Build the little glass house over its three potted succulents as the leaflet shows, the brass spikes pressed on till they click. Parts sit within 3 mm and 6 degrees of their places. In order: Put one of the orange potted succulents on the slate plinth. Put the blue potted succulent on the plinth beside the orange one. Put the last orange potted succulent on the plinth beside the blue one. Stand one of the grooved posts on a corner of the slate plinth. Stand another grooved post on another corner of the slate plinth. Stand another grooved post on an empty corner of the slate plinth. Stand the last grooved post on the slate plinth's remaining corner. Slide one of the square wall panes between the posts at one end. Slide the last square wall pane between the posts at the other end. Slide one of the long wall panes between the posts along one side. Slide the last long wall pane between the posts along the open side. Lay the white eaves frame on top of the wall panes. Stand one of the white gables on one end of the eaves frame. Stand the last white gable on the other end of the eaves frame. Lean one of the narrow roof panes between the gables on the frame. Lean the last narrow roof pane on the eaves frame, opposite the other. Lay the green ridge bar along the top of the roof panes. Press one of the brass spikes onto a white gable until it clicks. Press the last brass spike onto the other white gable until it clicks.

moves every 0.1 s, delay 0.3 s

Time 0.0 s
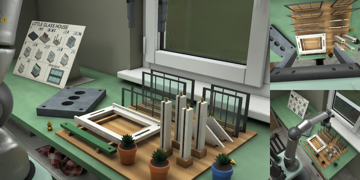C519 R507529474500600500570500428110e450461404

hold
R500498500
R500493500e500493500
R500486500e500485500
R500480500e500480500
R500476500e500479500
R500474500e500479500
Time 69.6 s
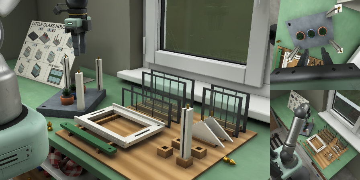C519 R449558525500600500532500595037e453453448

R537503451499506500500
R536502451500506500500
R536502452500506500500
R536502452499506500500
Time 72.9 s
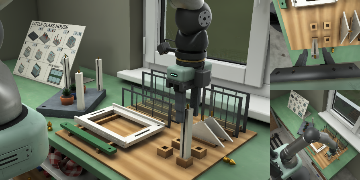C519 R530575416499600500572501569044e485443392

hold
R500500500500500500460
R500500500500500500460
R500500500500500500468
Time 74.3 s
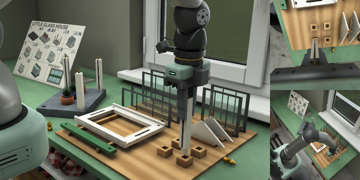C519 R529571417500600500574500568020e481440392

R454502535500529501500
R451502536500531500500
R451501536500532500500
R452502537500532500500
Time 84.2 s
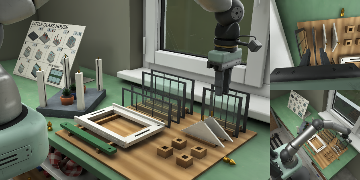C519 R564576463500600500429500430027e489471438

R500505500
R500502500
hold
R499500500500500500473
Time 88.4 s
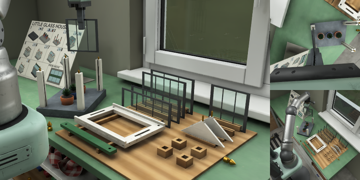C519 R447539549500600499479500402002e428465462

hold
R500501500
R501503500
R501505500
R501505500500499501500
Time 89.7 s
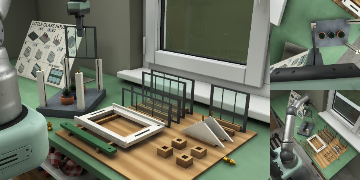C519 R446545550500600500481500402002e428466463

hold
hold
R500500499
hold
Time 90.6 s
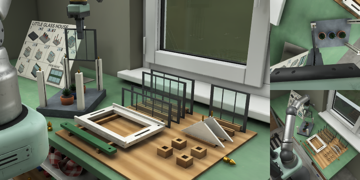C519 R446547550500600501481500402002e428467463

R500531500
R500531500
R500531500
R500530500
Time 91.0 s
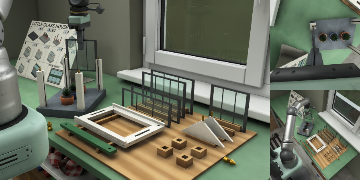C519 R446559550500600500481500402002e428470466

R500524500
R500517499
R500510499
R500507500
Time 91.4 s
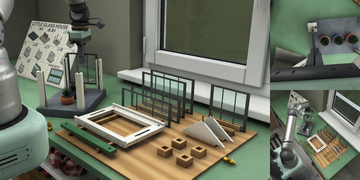C519 R446572550500600500481500402002e428476469

R500505500
hold
hold
R501501500500500500516
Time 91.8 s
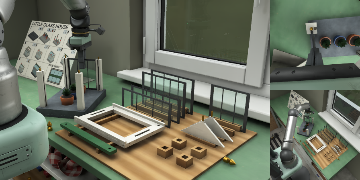C519 R446577549500600501481500402002e428479470

hold
hold
hold
hold
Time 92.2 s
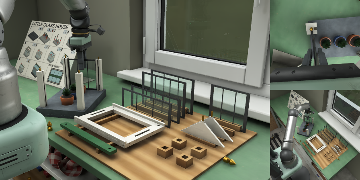C519 R446578549500600500481500402018e428479470

hold
hold
R500488499
R500476499
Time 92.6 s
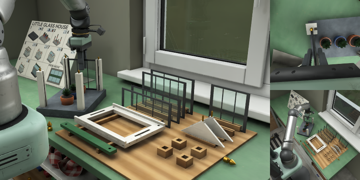C519 R446578549500600501481500402018e428479470

R502468498
R507466497499501500500e499484492
R518471490499503500500e503482490
R529481482500504500504
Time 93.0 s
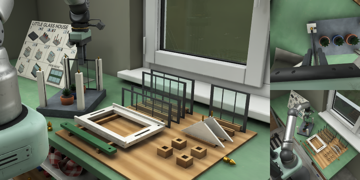C519 R446573549500600501481501402018e428476469

R539492475500505500500
R545499471500506500500
R549503469500507500500
R551503468500507500500
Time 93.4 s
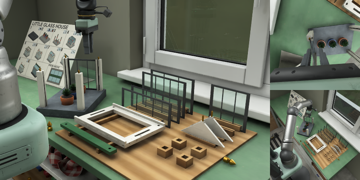C519 R456560543500600500476500403022e430468464

R551503468500507500500
R551503468500507500500
R552504469499507500500
R551504469499507500500
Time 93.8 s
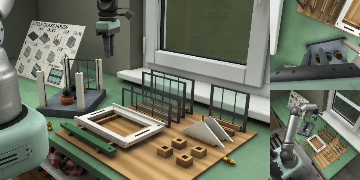C519 R475561531500600501467501405022e439461459

R551504468500507500500
R551503467500507500500
R551503468500507500500
R550503469500507499504
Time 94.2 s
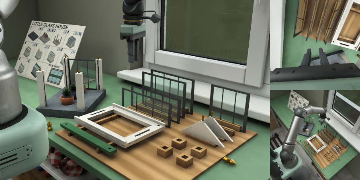C519 R498563518500600500457500410022e450460455

R550503468500507499500
R550503468500507500500
R551503468500507500500
R551503468500507500500
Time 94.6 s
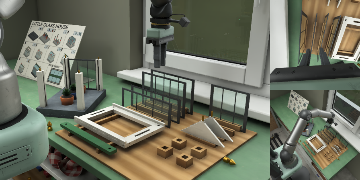C519 R523564502500600500447500415026e462461451

R551503468500507500500
R549504468500507500500
R544503472500506499500
R537503477500505499500
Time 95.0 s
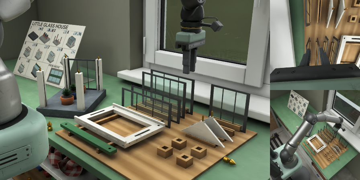C519 R546565488500600500438500422026e475465447

R530504481500504500500
R525505484500504500500
R519509488
R513513492500502499500
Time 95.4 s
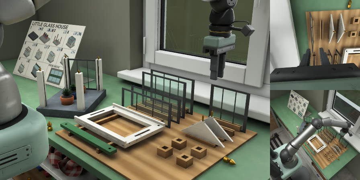C519 R565567476500600500431500428026e487473442

R507509496
R502503498500500500500
hold
hold
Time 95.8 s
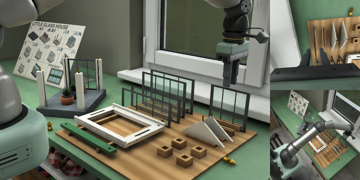C519 R572571471500600500429500430026e494479439

R500508501
R500517500
R500522500
R499522500
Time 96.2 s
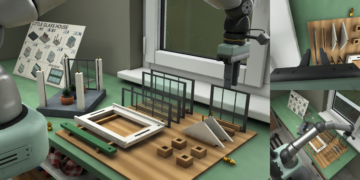C519 R572572471500600500428500430026e494479439

R499517500
R500512500
hold
R500501500
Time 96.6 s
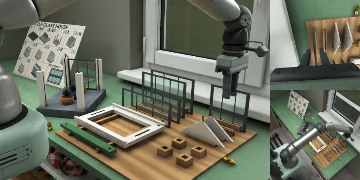C519 R572581471500600500429500430026e496484440

R500500500500500500474
hold
hold
hold
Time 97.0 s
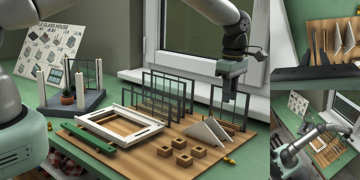C519 R572583471500600500429500430025e496485440

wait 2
R500489500
R499476500
R495465501
R489461502500499500500e484474501
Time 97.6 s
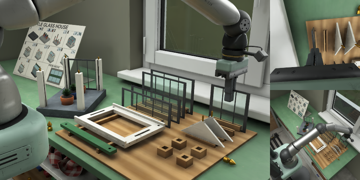C519 R572583471500600500428500430002e496486440

R480457504500497500500
R472455506500496500500
R465458508499496500500
R459463509499495501500
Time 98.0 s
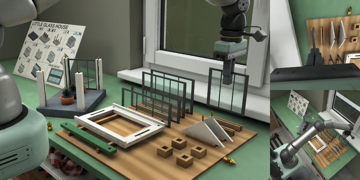C519 R569567472501600500429501429002e492477440

R453471510500494501500
R448478510500494500500
R445485511499493500500
R444491512499493501500
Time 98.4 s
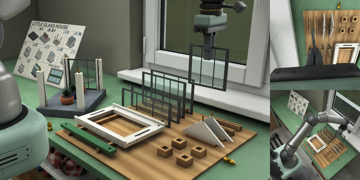C519 R555551475501600500434501425002e478460439

R444493512500493501500
R444493511500493500500
R444493511500493500500
R444494511500493501500
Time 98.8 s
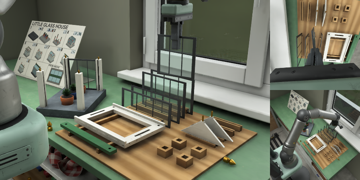C519 R528544480501600500443500418002e462446436

R444494511499493501500
R444493512499493500500
R443493512500493500500
R443494511500493501500
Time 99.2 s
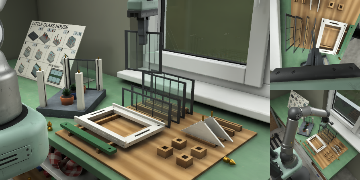C519 R503541485501600500452501412002e448438431

R444495512500493501500
R444495513500493500500
R444496512500493500500
R445496511500493500500
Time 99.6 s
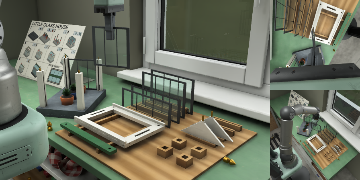C519 R477538490500600500462500407002e437433425

R450497510500494501500
R455498508500494501500
R463501507500495500500
R469504506500496500500
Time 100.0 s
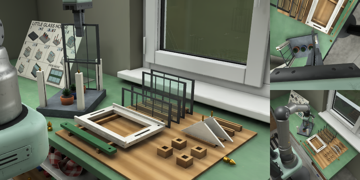C519 R456537494501600500471500404002e429431422

R479511505
R488515503500499501500
R494511502
hold
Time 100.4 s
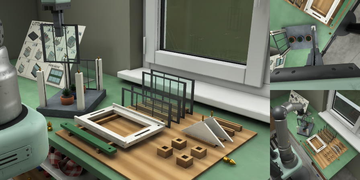C519 R437537498501600500479500402002e425431422

hold
hold
R501500499500499499500
R501501499
R501503500
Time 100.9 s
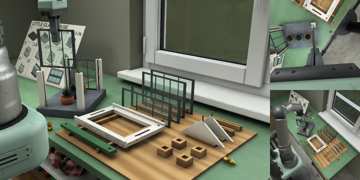C519 R435541498500600500480500402002e424432424

R501504500
R500505500
R500505500
R500505500
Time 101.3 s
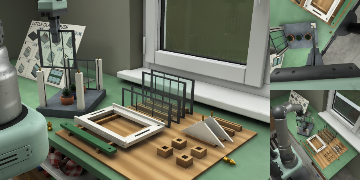C519 R435542498501600500481500402002e424432425

R500504500
R500504500
R500504500
R500504500
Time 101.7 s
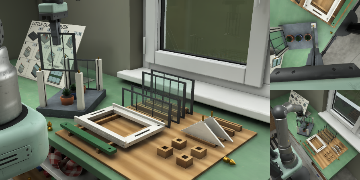C519 R436544498501600500480500402002e424433426

R500505500
R500504500
hold
hold
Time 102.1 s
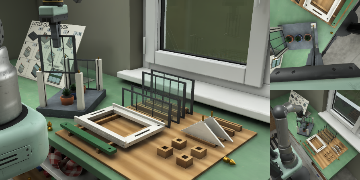C519 R436546498501600500480500402002e423433427

R499510500
R499521500
R500528500
R500530500
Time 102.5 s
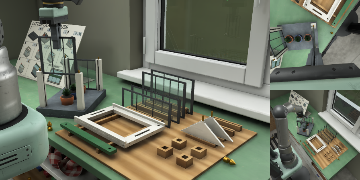C519 R436547498501600500480500402002e423434427

R500531500
R501531500
R501530500
R500529500
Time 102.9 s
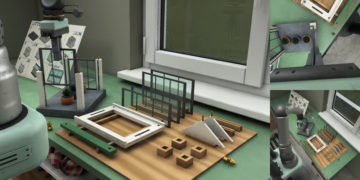C519 R435557498501600500480500402002e423437434

R499522500
R500515500
R500509499
R500507500
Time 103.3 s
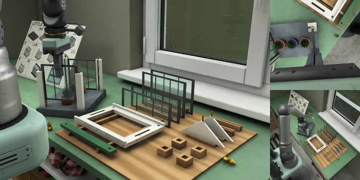C519 R435572498501600500481500402002e424443442

R500504500
hold
hold
R500501500500500500516
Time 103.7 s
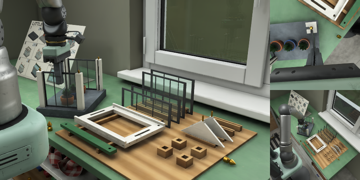C519 R435577498501600500480500402002e424446446

hold
hold
hold
hold
